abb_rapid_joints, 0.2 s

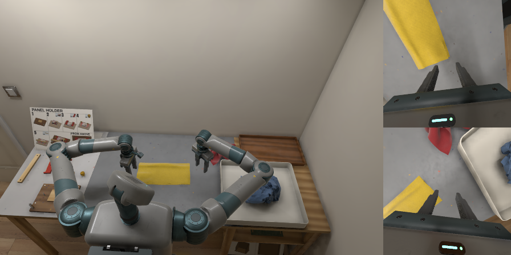R joints 82 50 -78 114 -92 97 -73, 549 -265 124, 0 0 -100, -69 -72 0, 57. L joints 84 38 -84 121 -93 95 -18, 504 147 107, 0 0 -100, -98 19 0, 56. Torso joints 661. Base. Camera -354 -232 1349, 71 2 -70, 5 -100 2
T_ROB_R: MoveAbsJ [82.1,50.3,-77.9,114.4,-92.2,97.4,-72.9], vmax, fine, tool0;
T_ROB_R: g_MoveTo 56.5;
T_ROB_L: MoveAbsJ [83.8,37.7,-83.7,121.1,-93.0,94.8,-18.1], vmax, fine, tool0;
T_ROB_L: g_MoveTo 56.1;
Set_torso [661.2];
Set_base [0.0,0.0,0.0];

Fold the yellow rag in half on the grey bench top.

T_ROB_R: MoveAbsJ [81.4,48.3,-78.4,117.2,-92.8,97.1,-75.7], vmax, fine, tool0;
T_ROB_L: MoveAbsJ [83.2,35.6,-83.7,116.7,-93.9,94.7,-9.4], vmax, fine, tool0;
